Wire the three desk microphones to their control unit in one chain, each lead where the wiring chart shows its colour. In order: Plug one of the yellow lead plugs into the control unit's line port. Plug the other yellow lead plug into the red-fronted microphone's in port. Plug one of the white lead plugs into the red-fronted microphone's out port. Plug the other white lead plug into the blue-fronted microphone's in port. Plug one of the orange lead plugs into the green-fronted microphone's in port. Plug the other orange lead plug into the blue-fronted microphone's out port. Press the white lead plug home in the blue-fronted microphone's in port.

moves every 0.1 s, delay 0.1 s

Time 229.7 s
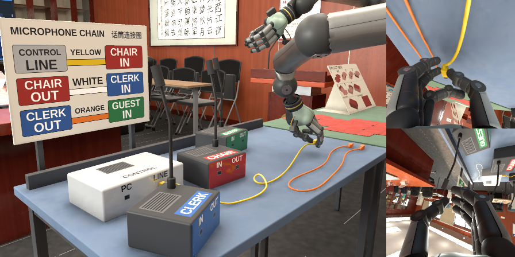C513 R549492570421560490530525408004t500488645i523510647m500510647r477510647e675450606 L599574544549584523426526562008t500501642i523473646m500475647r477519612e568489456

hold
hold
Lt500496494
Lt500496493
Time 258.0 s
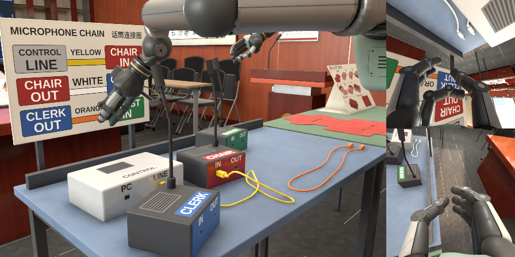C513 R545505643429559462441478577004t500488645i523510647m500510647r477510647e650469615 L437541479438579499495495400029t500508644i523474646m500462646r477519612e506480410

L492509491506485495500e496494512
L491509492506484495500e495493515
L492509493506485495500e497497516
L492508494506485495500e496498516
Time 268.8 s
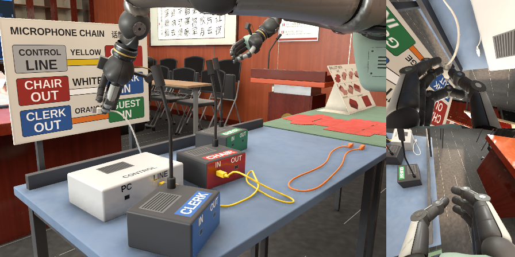C513 R545505643429559462441478577004t500488645i523510647m500510647r477510647e649470615 L440533482460590519518528406007t500504644i523474647m500479650r477519612e507470407

L526476523501516500500
L528478526501516500500e499488506
L529481527500517499500e499485508
L531482526499517499500e499482510
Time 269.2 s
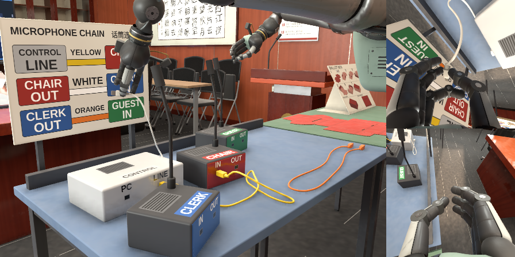C513 R545505643429559462441478577004t500488645i523510647m500510647r477510647e649470615 L451523492465589530494530405007t500504644i523474647m500479650r477519612e508467405

L532482526499517499500e499481512
L532481527499517499500e500476514
L533481527499516499500e502471516
L533480527498516499500e501476518
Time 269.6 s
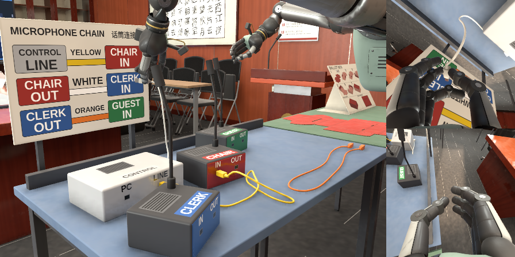C513 R545505643429559462441478577004t500488645i523510647m500510647r477510647e649470615 L465516504475590536471528409007t500504644i523474647m500479650r477519612e508458409

L532480527498516499500e501478521
L532481529499517499500e502478522
L531483528499516499500
L533486527499516499500
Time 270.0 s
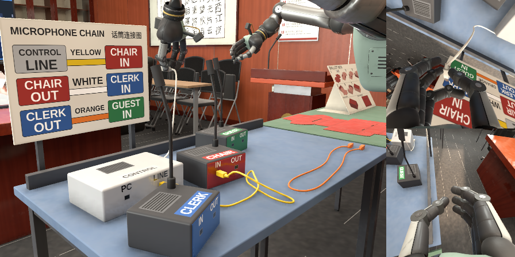C513 R546505643429559462441478577004t500488645i523510647m500510647r477510647e649470615 L479508517485591538449526418007t500504644i523474647m500479650r477519612e509447417

L534490525499516500500
L535495522499515501500
L537498521500515501500
L540503519500515501500e500496516
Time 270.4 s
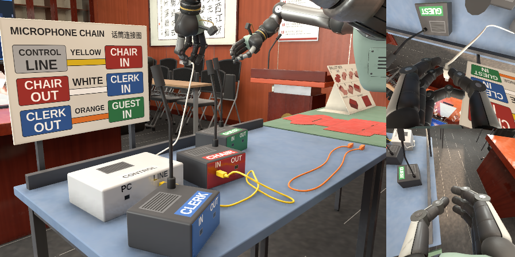C513 R545505643429559462441478577004t500488645i523510647m500510647r477510647e649470615 L494504528493592539431524431007t500504644i523474647m500479650r477519612e509444425

L542507517500514501500e500497516
L543510516500514502500e500498517
L543512515500514502500e499501519
L542511515500514502500
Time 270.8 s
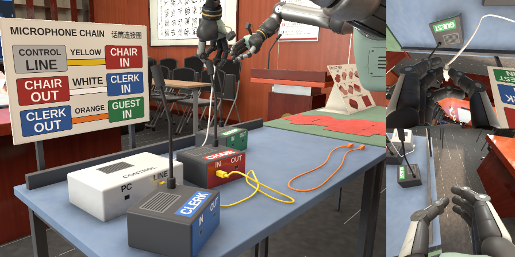C513 R546505643429559462441478577004t500488645i523510647m500510647r477510647e649470615 L512508536499592540418522448007t500504644i523474647m500479650r477519612e509442432

L541511515500513502500
L541512515500513502500
L541511515500514502500
L542511515500514502500
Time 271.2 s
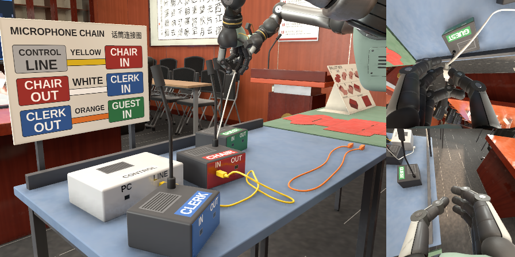C513 R546505643429559462441478577004t500488645i523510647m500510647r477510647e649470615 L530513543504592539408519465007t500504644i523474647m500479650r477519612e510442441

L541512514500514502500e505500528
L541512513501514502500e506500527
L541511511501513501500e506502526
L542508507502513500500
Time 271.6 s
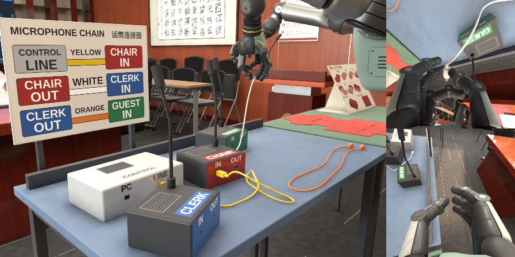C513 R546505643429559462441478578004t500488645i523510647m500510647r477510647e649470615 L549519549509592538402515485007t500504644i523474647m500479650r477519612e512442453

L543506504502514499500
L544502501502513499500
L546500500503513498500
L546500498504513497500
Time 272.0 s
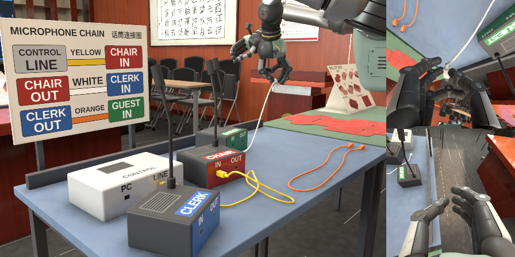C513 R546505643429559462441478577004t500488645i523510647m500510647r477510647e649470615 L568521551517591538402516506007t500504644i523474647m500479650r477519612e514443462

L544500497503512496500e503505513
L545500496503512495500e505504515
L547499496504513496500
L546497498504513496500
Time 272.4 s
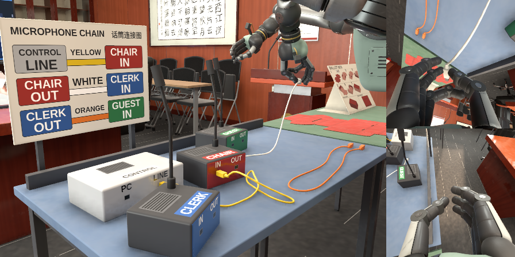C513 R546505643429559462441478577004t500488645i523510647m500510647r477510647e649470615 L588521550530588537405521525007t500504644i523474647m500479650r477519612e516445469

L543496499503512496500
L535496498502510497500
L525496497502507498500
L513498497501504498500
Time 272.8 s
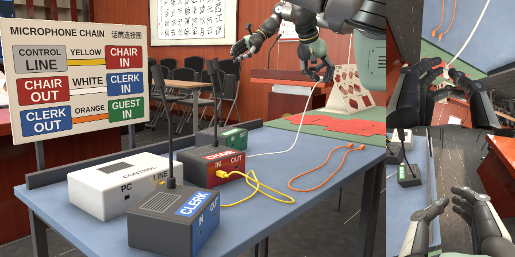C513 R546505643429559462441478578004t500488645i523510647m500510647r477510647e649470615 L605520550539585535412524541007t500504644i523474647m500479650r477519612e520447476

hold
hold
L500499499
hold
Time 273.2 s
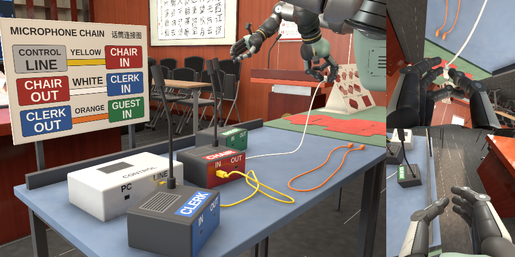C513 R545505643429559462441478577004t500488645i523510647m500510647r477510647e649470615 L607520550541584535413525543007t500504644i523474647m500479650r477519612e520448478

hold
hold
L500499498 B494499505
B484496513
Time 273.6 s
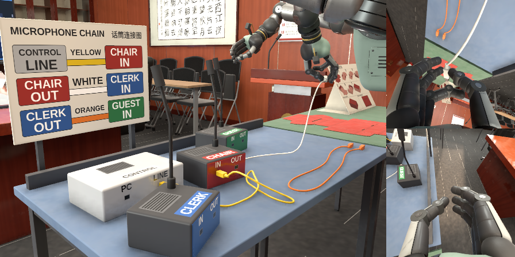C513 R546505643429559462441478577004t500488645i523510647m500510647r477510647e649470615 L607520550541584535413525543007t500504644i523474647m500479650r477519612e520448478

B473492523
L505498496501500501500 B463489531
B454487539
B447485545
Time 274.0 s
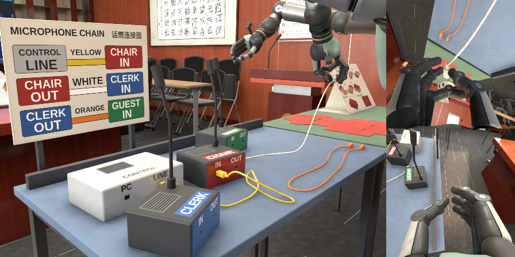C513 R545505631432559457435478573004t500488645i523510647m500510647r477510647e651470612 L614520542538584538410525536007t500504644i523474647m500479650r477519612e531447467

L499499499 B442482549
B438481553
B437480555
B437480554
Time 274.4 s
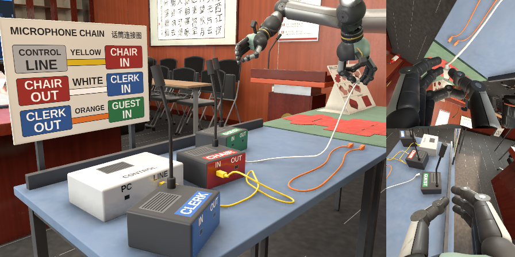C513 R547505607439559447425478562004t500488645i523510647m500510647r477510647e655470605 L629520530532584544406525522007t500504644i523474647m500479650r477519612e557448443

B440481551
B444483548
B452486542
B460489535
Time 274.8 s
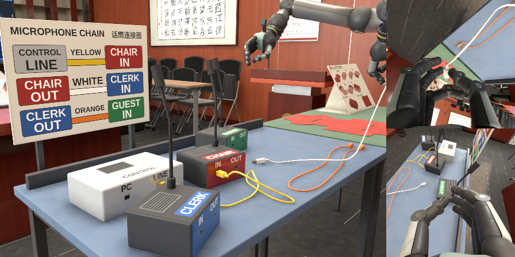C513 R554505584448559438416478550004t500488645i523510647m500510647r477510647e659470598 L646520520525584548403524507007t500504644i523474647m500479650r477519612e588448423

B469491526
B480494517
B491498508
hold
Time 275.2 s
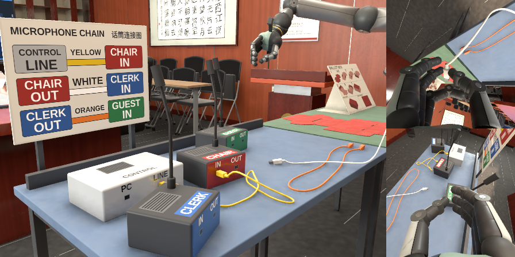C513 R558505574452559435413478544004t500488645i523510647m500510647r477510647e662469594 L654520517521584550403524501007t500504644i523474647m500479650r477519612e606448414

hold
hold
hold
hold
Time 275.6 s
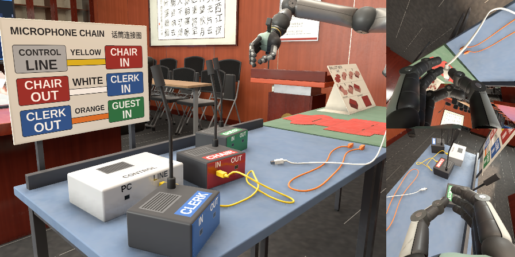C513 R556506573452559435413478544004t500488645i523510647m500510647r477510647e662470594 L653520517522584550403525501007t500504644i523474647m500479650r477519612e607448414

hold
hold
hold
hold
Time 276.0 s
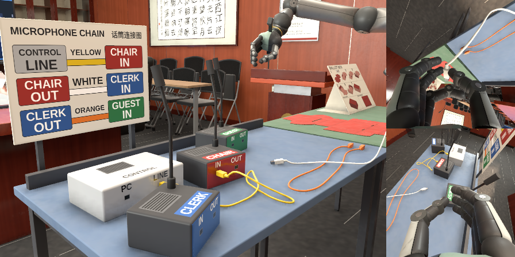C513 R557505574452559435413478544004t500488645i523510647m500510647r477510647e663470594 L653520517522584550403525501007t500504644i523474647m500479650r477519612e607448414

hold
L493500499501499504500
L483501498501499508500
L472502497502499511500
